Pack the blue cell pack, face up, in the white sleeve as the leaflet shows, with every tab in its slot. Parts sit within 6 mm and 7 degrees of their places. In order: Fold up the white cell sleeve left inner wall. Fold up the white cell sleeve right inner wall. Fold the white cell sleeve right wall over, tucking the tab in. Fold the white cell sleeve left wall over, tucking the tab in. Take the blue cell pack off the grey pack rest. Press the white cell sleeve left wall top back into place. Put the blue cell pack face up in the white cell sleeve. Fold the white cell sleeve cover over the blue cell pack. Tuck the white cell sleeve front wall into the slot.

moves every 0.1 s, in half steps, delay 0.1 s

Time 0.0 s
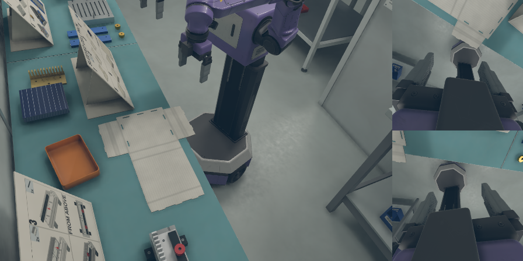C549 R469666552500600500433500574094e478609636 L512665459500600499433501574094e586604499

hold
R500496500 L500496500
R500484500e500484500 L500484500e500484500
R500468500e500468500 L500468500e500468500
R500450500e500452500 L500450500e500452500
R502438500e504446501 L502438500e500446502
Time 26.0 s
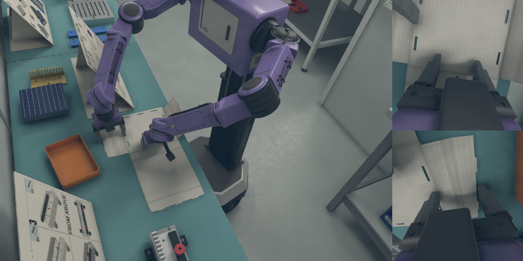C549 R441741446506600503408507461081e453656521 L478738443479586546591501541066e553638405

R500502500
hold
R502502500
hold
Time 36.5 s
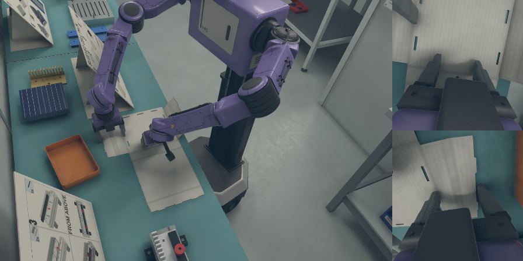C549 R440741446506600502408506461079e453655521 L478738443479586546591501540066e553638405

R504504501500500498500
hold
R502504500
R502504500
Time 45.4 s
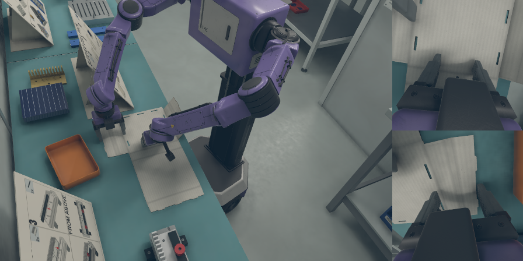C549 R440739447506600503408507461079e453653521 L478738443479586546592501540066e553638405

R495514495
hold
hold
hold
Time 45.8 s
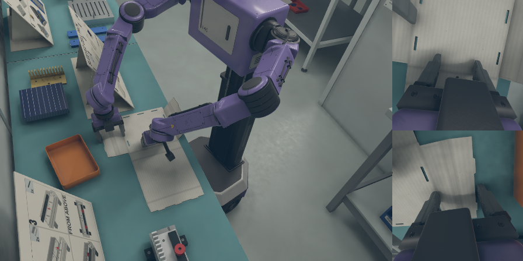C549 R440741446506600503408507461079e454655520 L478738443479586546592501540066e553638405

hold
R498504498
R498506498
R498508498
R498510498
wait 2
R498510500
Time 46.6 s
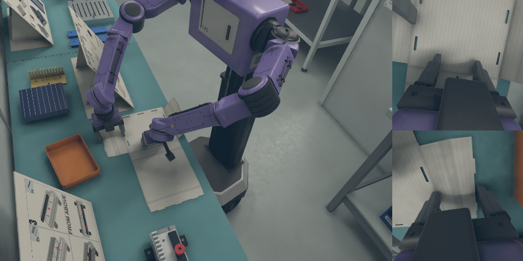C549 R440741446505600502408506461078e454655520 L478738443479586546592501540066e553638405

R502510500
R504510501
R508510503
R511510504
hold
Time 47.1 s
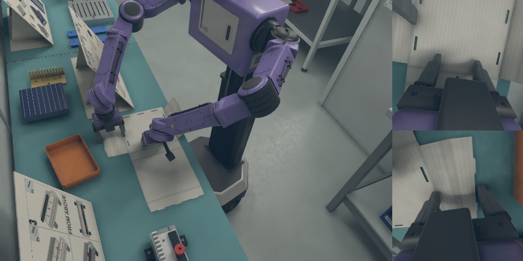C549 R440741446505600502408505461080e453654521 L478738443479586546592501540066e553638405

R508510501
hold
R506510501
R508512501
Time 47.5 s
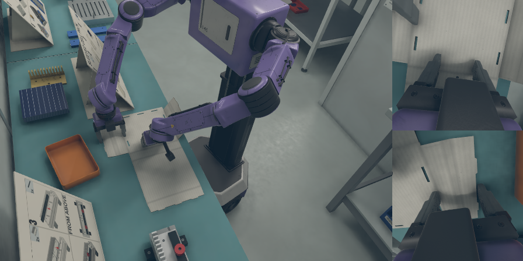C549 R441741446504600502408504461080e453654521 L478738443479586546592501540066e553638405

hold
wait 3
R508510503
hold
R509508504
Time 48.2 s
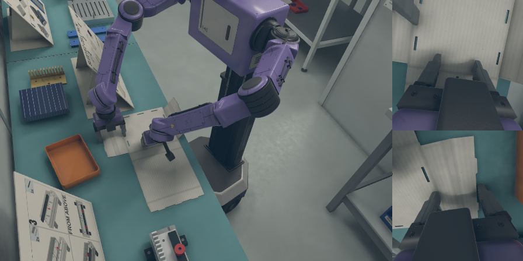C549 R441741446504600501408504461080e452653521 L478738443479586546592501540066e553638405

hold
R508506501
hold
R506508501
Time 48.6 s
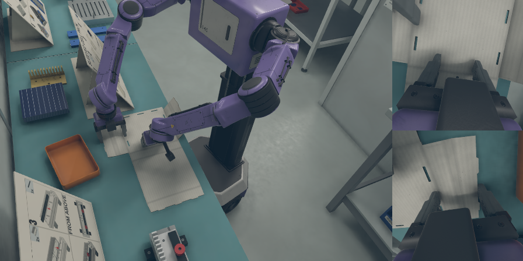C549 R441741447504600502408505461080e452653521 L478738443479586546592501540066e553638405

R508508501
hold
hold
R508508503
hold
L500514500
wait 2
R508506501
R508504501
R506502501
R506500501
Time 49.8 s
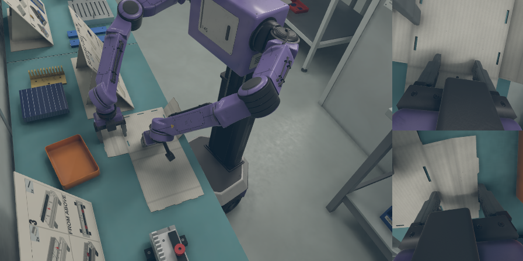C549 R441741447505600502408505461080e452653522 L478738443479586546592501540066e553638405

R506498501
R506494501
R506494501
R506492501
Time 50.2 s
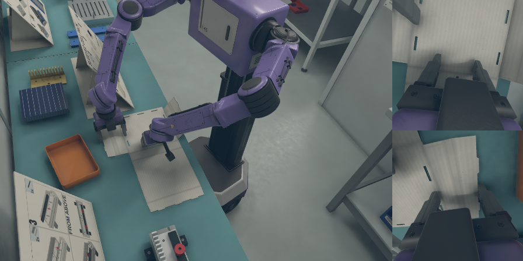C549 R441740447505600502408505461080e452653522 L478738443479586546592501540066e553638405

R506492501
R506490501
R506490501
R506490501
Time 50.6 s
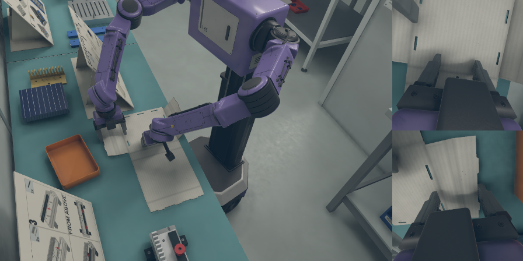C549 R441739447505600502408506461080e451651522 L478738443479586546592501540066e553638405

R506490501
R506490501
R508490501
R508490501
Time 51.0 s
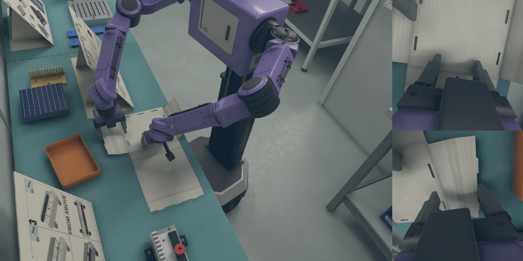C549 R442736447505600502408506461080e450650523 L478738443479586546592501540066e553638405

R508490501
R506490501
R508490501
R508490501
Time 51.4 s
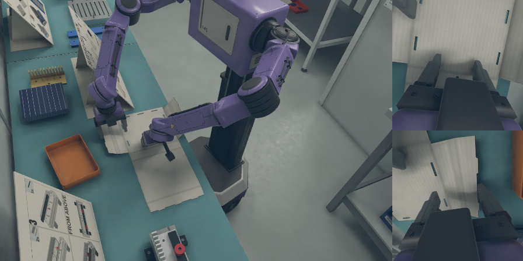C549 R442734447505600502408506461080e450648523 L478738443479586546592501540066e553638405

R508490501
R508490501
R506492501
R506492501
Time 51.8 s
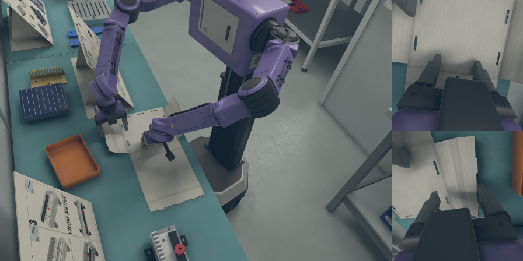C549 R443732448505600502408506461080e449646524 L478738443479586546592501540066e553638405

hold
hold
hold
hold
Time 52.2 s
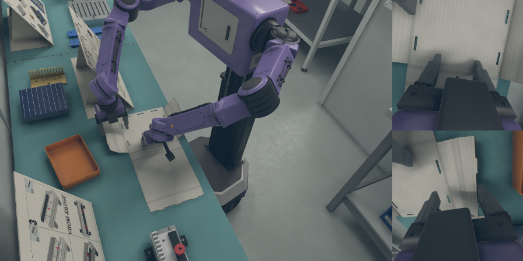C549 R444731448506600502408506461079e449646524 L478738443479586546592501540066e553638405

R504498501
R508496501
R511492504
R513490504
R515488505
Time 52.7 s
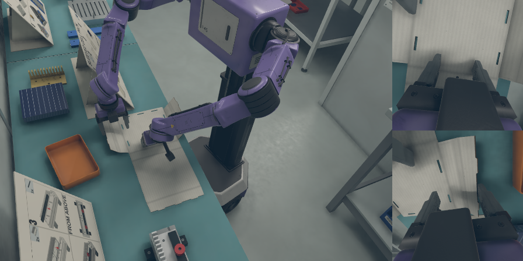C549 R445730448505600502408506461080e448644525 L478738443479586546592501540066e553638405

R519488506501500496500
R521486508
R525486509
R527488509
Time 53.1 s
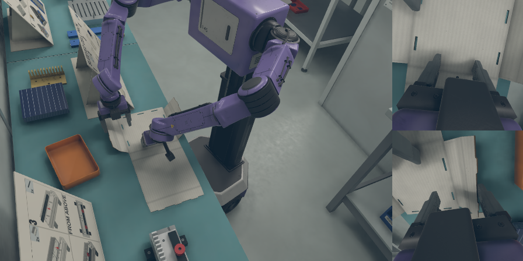C549 R447727449506600502408506461080e447642526 L478738443479586546592501540066e553638405

R528490511
R530492512
R530494512
R528498511500498500500
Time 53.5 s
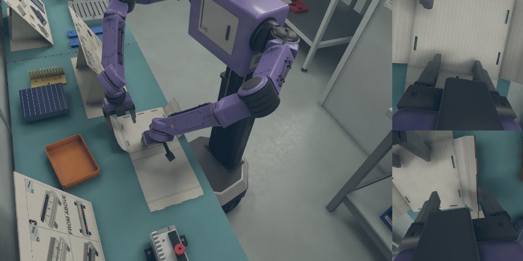C549 R451725451506600502408506461079e446639528 L478738443479586546592501540066e553638405

R525502511500500502500e494494509
R523506508499500504500
R523510508499500504500
R519510507499500506500
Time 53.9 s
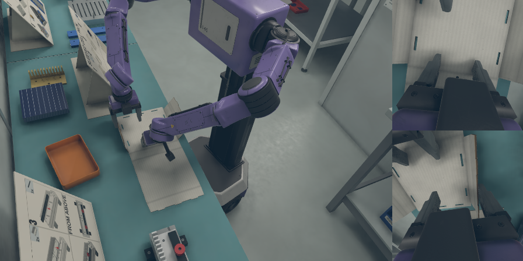C549 R456725453505600501408505461079e445637529 L478738443479586546592501540066e553638405

R515510507497500508500
R509510504496500509500
R506510501497500508500 L500516500
R504508501499498506500
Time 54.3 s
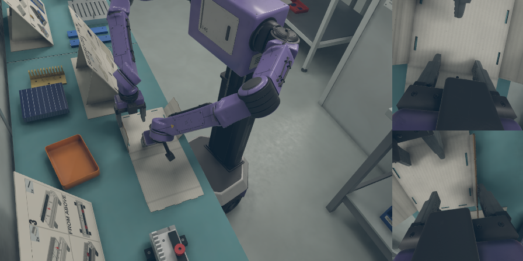C549 R459726454500600499408499461079e445635529 L478738443479586546592501540066e553638405

hold
hold
hold
hold
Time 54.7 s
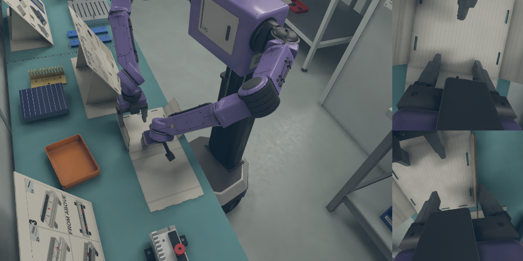C549 R460727455497600498408496460079e445634529 L478738443479586546592501540066e553638405

R491502494498500502494
R483500493497500506500
R477500492496500509494
R477500492496500509500
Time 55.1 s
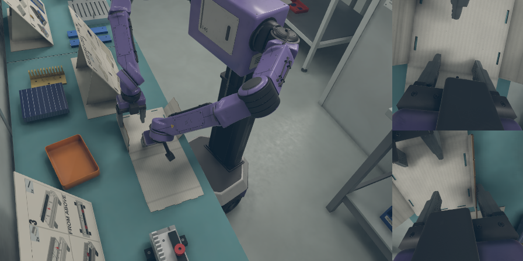C549 R458727454495600497408494460067e445634529 L478738443479586546592501540066e553638405

R477502492496502511494
R477502492496502509500
R475502491496500511494e500498502
R475500491496500511500e498504502
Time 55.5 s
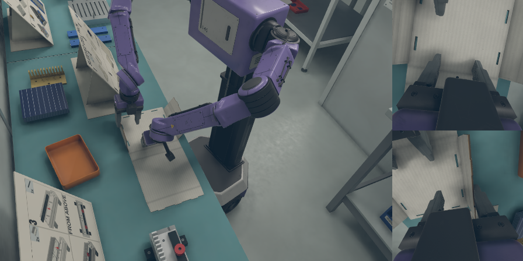C549 R454727453489599495409487461055e446633529 L478738443479586546592501540066e553638405

R475500491496500511494
R477500492496500509500
R485502493497500506494
hold
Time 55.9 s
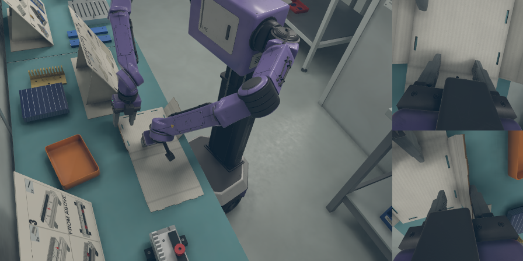C549 R450727452482598492410480461044e446633529 L478738443479586546592501540066e553638405

R496502497500500502494
hold
R498502498500500500494
hold
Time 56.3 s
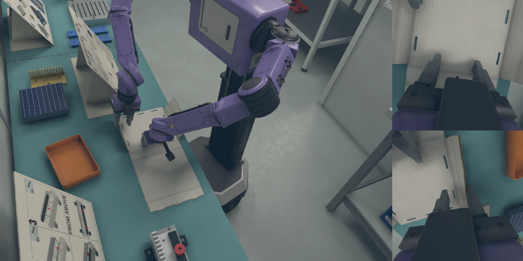C549 R450726452481598492410479462032e446633529 L478738443479586546592501540066e553638405

R498502498500500498494
hold
R498504498500500500494
hold
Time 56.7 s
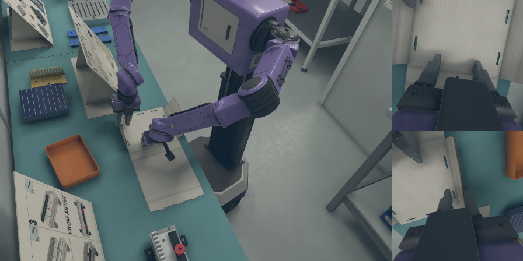C549 R450726451481598492410480462020e446633529 L478738443479586546592501540066e553638405

R498502498500500500494
hold
R498502500500500500495
hold
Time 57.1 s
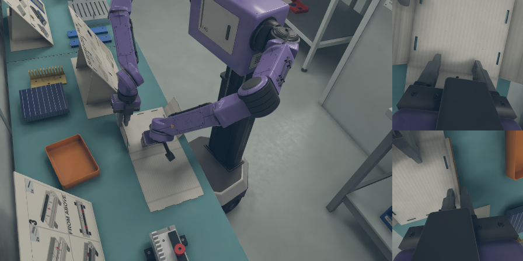C549 R450726451481598491410479462009e446633529 L478738443479586546592501540066e553638405

R498502500500500500497
hold
R498502498500500498497
hold
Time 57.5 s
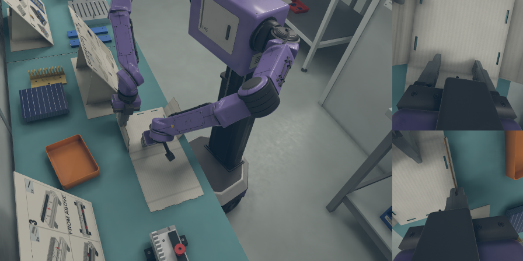C549 R450727452481598491410479462002e446633529 L478738443479586546592501540066e553638405

hold
hold
hold
R498504498495500515504
R500504500489500528500
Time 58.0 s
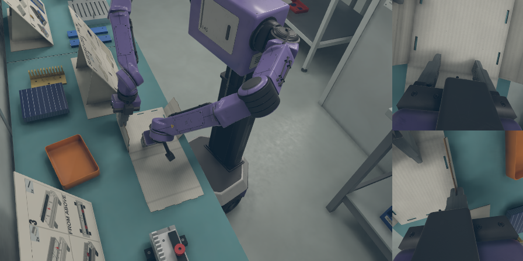C549 R450727452482598491410480462002e446633529 L478738443479586546592501540066e553638405

R500506498486500534500
R496506497488500530500
R494506497491500527500
R491508494491500525500
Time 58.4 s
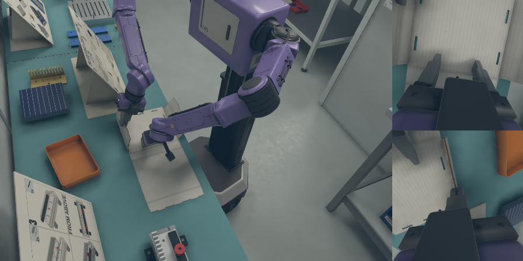C549 R450727452464592484415460464002e449628526 L478738443479586546592501540066e553638405

R489508494491500525500
R487510494492500523500e516502480
R487512494494500521500e516506480
R487512494494500521500e513510482
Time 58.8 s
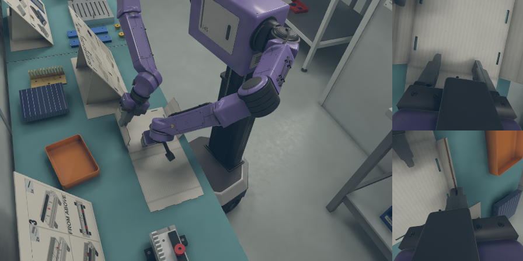C549 R450727451453586479421448467002e451626523 L478738443479586546592501540066e553638405

R487514496494502519500e513510482
R487516496494502519500e518510477
R487518496495502517500e518512477
R489520496495500517500e516514480
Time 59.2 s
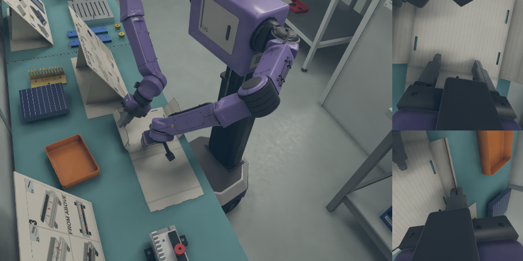C549 R448728450443578474428438470002e453627520 L478738443479586546592501540066e553638405

R489522496495500515500
R491522496495500515500
R492522499496502513500
R494522499496502511500
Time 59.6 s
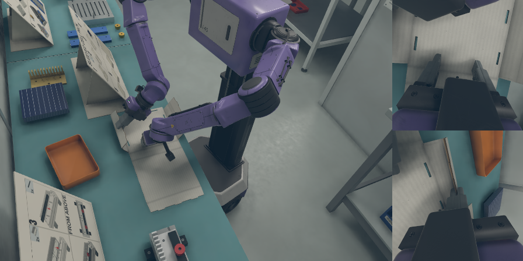C549 R446729450434569471436428473002e456629517 L478738443479586546592501540066e553638405

R494524499498500510500
R496524499498500510500
R498524500498500510500
R500524500499502508500
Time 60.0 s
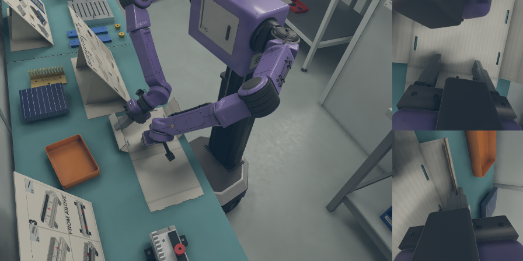C549 R444731449428562468443421476002e459632514 L478738443479586546592501540066e553638405

R502524500499502508500
R504524501499500506500
R506522503499500504500
R506522503500500502500
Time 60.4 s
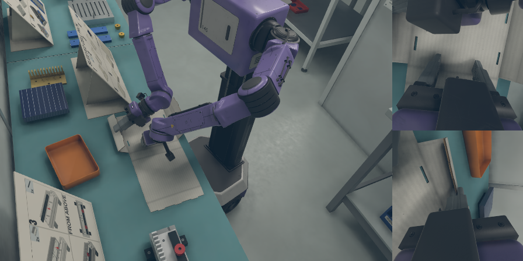C549 R443733448423555466450416479002e461636512 L478738443479586546592501540066e553638405

R508522503500500502500e500524498
Re493526503 L500514500
R509516504502500498500
hold
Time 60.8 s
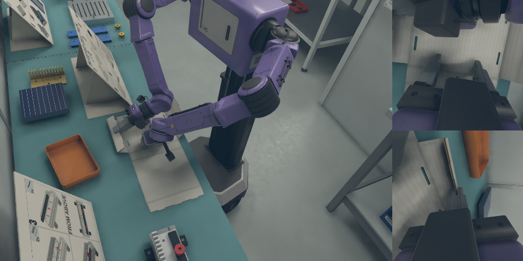C549 R442735448421550465454413481002e462639511 L478738443479586546592501540066e553638405

hold
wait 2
R506506503
R502502500
R504496501504502491500
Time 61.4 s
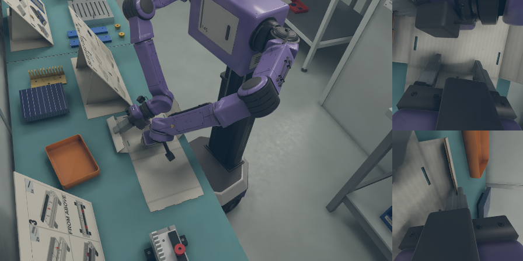C549 R442735448421550465454413480002e462639511 L478738443479586546592501540066e553638405

R506490503504502489500e486486512
R509486504506500489500
R511486504506500487500
R513488504507500485500
